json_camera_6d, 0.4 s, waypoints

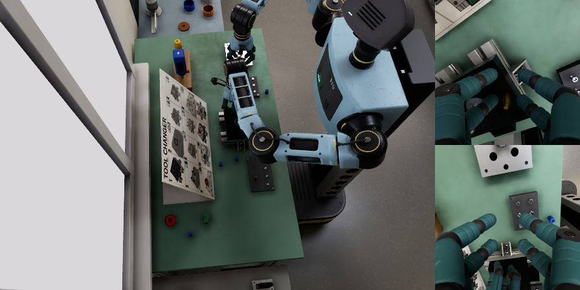R 91 -338 1364, 2 41 91, 100 6 -5, 26, tips 19 -21 131, 19 21 131, -19 21 131, -19 -21 131. L 62 -156 1365, 2 45 89, 42 -81 41, 23, tips 19 20 131, 19 -20 131, -19 -20 131, -19 20 131. Base. Camera 2106, -2 -41 -91
{"right": {"position": [0.091, -0.338, 1.364], "rotation": [0.079, -0.909, 0.410, 0.997, 0.063, -0.052], "gripper": 0.026, "thumb": [0.019, -0.021, 0.131], "index": [0.019, 0.021, 0.131], "middle": [-0.019, 0.021, 0.131], "ring": [-0.019, -0.021, 0.131]}, "left": {"position": [0.062, -0.156, 1.365], "rotation": [-0.906, -0.370, 0.205, 0.423, -0.810, 0.406], "gripper": 0.023, "thumb": [0.019, 0.020, 0.131], "index": [0.019, -0.020, 0.131], "middle": [-0.019, -0.020, 0.131], "ring": [-0.019, 0.020, 0.131]}, "base": [0.000, 0.000, 0.000]}

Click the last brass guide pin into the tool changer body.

{"right": {"position": [0.091, -0.339, 1.364], "rotation": [0.079, -0.909, 0.410, 0.997, 0.063, -0.051], "gripper": 0.026, "thumb": [0.019, -0.021, 0.132], "index": [0.019, 0.022, 0.131], "middle": [-0.019, 0.021, 0.131], "ring": [-0.019, -0.020, 0.131]}, "left": {"position": [0.062, -0.168, 1.329], "rotation": [-0.906, -0.370, 0.205, 0.423, -0.810, 0.406], "gripper": 0.023, "thumb": [0.019, 0.020, 0.131], "index": [0.019, -0.019, 0.131], "middle": [-0.019, -0.019, 0.131], "ring": [-0.019, 0.019, 0.131]}, "base": [0.000, 0.000, 0.000]}
